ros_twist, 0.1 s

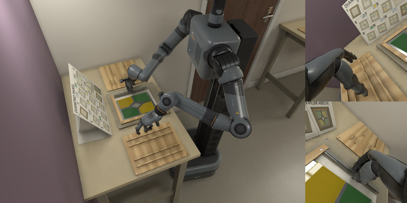R 492 -130 30, -5 19 -98, 24 -95 -19, 6, tips 17 36 123, 25 59 124, 6 58 124, -14 43 57. L 436 260 113, 0 0 -100, -98 -20 0, 96, tips 17 10 122, 29 -103 125, 6 -103 124, -13 -40 67. Base. Camera 539 942 1061, -12 -67 -73, -98 18 0

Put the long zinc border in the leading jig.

right_twist: {linear: {x: 0.000, y: 0.000, z: 0.000}, angular: {x: 0.00, y: 0.00, z: 0.00}}
right_gripper: {position: 0.000}
right_thumb: {thumb_x: 0.000, thumb_y: 0.000, thumb_z: 0.000}
right_index: {index_x: 0.000, index_y: 0.000, index_z: 0.000}
right_middle: {middle_x: 0.000, middle_y: 0.000, middle_z: 0.000}
right_ring: {ring_x: 0.000, ring_y: 0.000, ring_z: 0.000}
left_twist: {linear: {x: 0.000, y: 0.000, z: 0.000}, angular: {x: 0.00, y: 0.00, z: 0.00}}
left_gripper: {position: 0.096}
left_thumb: {thumb_x: 0.000, thumb_y: 0.000, thumb_z: 0.000}
left_index: {index_x: 0.000, index_y: 0.000, index_z: 0.000}
left_middle: {middle_x: 0.000, middle_y: 0.000, middle_z: 0.000}
left_ring: {ring_x: 0.000, ring_y: 0.000, ring_z: 0.000}
cmd_vel: {linear: {x: 0.000, y: 0.000}, angular: {z: 0.00}}
